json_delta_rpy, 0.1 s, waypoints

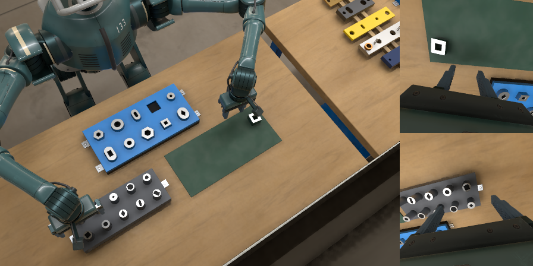R 556 -309 131, 0 0 -100, 1 -100 0, 110. L 469 273 81, -1 0 -100, -11 -99 0, 50. Base. Camera 882 -210 1253, -31 27 -91, 53 84 6

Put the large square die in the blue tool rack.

{"right": {"position": {"x": 0.0, "y": 0.1, "z": 0.2}, "rotation": {"roll": 0.0, "pitch": -0.2, "yaw": -0.5}}, "left": {"position": {"x": 27.7, "y": 56.5, "z": -4.1}, "rotation": {"roll": 0.2, "pitch": -0.3, "yaw": 1.9}}, "base": {"forward": -0.2, "left": 0.2, "turn_left": 0.0}}
